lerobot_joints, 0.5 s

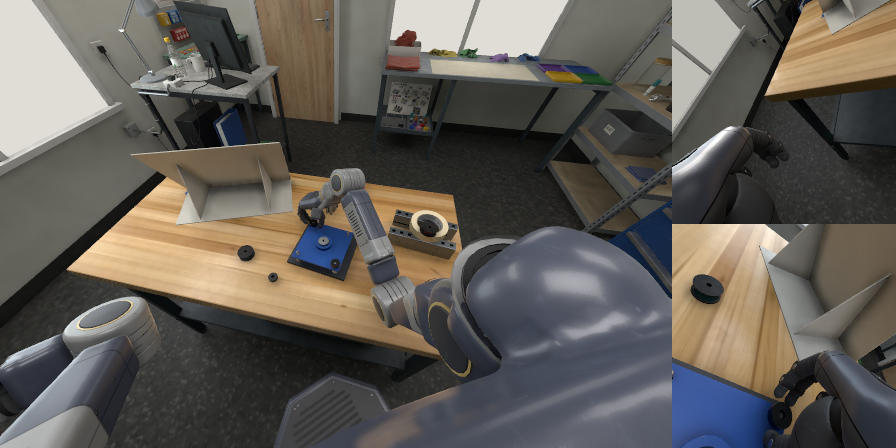R joints 18 30 -11 84 26 -83 -32, 565 -218 865, 0 -1 -100, 88 48 -1, 33, tips 15 23 125, 24 71 125, 6 71 125, -10 40 65, -22 39 58. L joints 3 63 77 101 -26 -107 -85, 410 471 944, 0 0 -100, -100 -1 0, 73, tips 15 -3 125, 24 -91 126, 6 -91 126, -10 -40 66, -21 -39 60. Torso joints 581. Base. Head -30 50. Camera 101 -38 1438, 56 -32 -76, -50 -87 0
{"right_j1.pos": 18.3, "right_j2.pos": 30.3, "right_j3.pos": -10.9, "right_j4.pos": 84.5, "right_j5.pos": 26.0, "right_j6.pos": -83.0, "right_j7.pos": -32.2, "right_grip.pos": 35, "right_thumb_x.pos": 15.1, "right_thumb_y.pos": 22.5, "right_thumb_z.pos": 124.5, "right_index_x.pos": 23.7, "right_index_y.pos": 71.1, "right_index_z.pos": 124.9, "right_middle_x.pos": 5.8, "right_middle_y.pos": 70.6, "right_middle_z.pos": 125.5, "right_ring_x.pos": -10.1, "right_ring_y.pos": 40.0, "right_ring_z.pos": 64.8, "right_little_x.pos": -21.7, "right_little_y.pos": 38.9, "right_little_z.pos": 58.4, "left_j1.pos": 2.8, "left_j2.pos": 62.8, "left_j3.pos": 77.2, "left_j4.pos": 100.7, "left_j5.pos": -25.8, "left_j6.pos": -106.6, "left_j7.pos": -85.0, "left_grip.pos": 76, "left_thumb_x.pos": 15.1, "left_thumb_y.pos": -2.8, "left_thumb_z.pos": 124.5, "left_index_x.pos": 24.0, "left_index_y.pos": -90.6, "left_index_z.pos": 125.5, "left_middle_x.pos": 6.5, "left_middle_y.pos": -90.6, "left_middle_z.pos": 125.6, "left_ring_x.pos": -9.7, "left_ring_y.pos": -40.5, "left_ring_z.pos": 66.3, "left_little_x.pos": -20.9, "left_little_y.pos": -38.8, "left_little_z.pos": 60.0, "t1.pos": 580.7, "forward.pos": 0.0, "left.pos": 0.0, "turn_left.pos": 0.0, "pan.pos": -29.7, "tilt.pos": 49.6}

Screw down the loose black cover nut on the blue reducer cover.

{"right_j1.pos": 20.1, "right_j2.pos": 54.1, "right_j3.pos": -17.7, "right_j4.pos": 46.4, "right_j5.pos": 51.3, "right_j6.pos": -104.5, "right_j7.pos": -95.0, "right_grip.pos": 35, "right_thumb_x.pos": 15.5, "right_thumb_y.pos": 22.5, "right_thumb_z.pos": 124.5, "right_index_x.pos": 23.7, "right_index_y.pos": 71.0, "right_index_z.pos": 124.9, "right_middle_x.pos": 5.8, "right_middle_y.pos": 70.7, "right_middle_z.pos": 125.4, "right_ring_x.pos": -10.1, "right_ring_y.pos": 40.0, "right_ring_z.pos": 66.2, "right_little_x.pos": -20.6, "right_little_y.pos": 38.8, "right_little_z.pos": 59.9, "left_j1.pos": 2.9, "left_j2.pos": 62.8, "left_j3.pos": 77.2, "left_j4.pos": 100.7, "left_j5.pos": -25.8, "left_j6.pos": -106.7, "left_j7.pos": -85.0, "left_grip.pos": 76, "left_thumb_x.pos": 15.2, "left_thumb_y.pos": -2.0, "left_thumb_z.pos": 124.5, "left_index_x.pos": 23.9, "left_index_y.pos": -90.8, "left_index_z.pos": 125.5, "left_middle_x.pos": 6.4, "left_middle_y.pos": -90.8, "left_middle_z.pos": 125.6, "left_ring_x.pos": -9.8, "left_ring_y.pos": -40.5, "left_ring_z.pos": 66.4, "left_little_x.pos": -20.7, "left_little_y.pos": -38.7, "left_little_z.pos": 60.0, "t1.pos": 580.8, "forward.pos": 0.0, "left.pos": -0.1, "turn_left.pos": 0.0, "pan.pos": -29.7, "tilt.pos": 49.6}
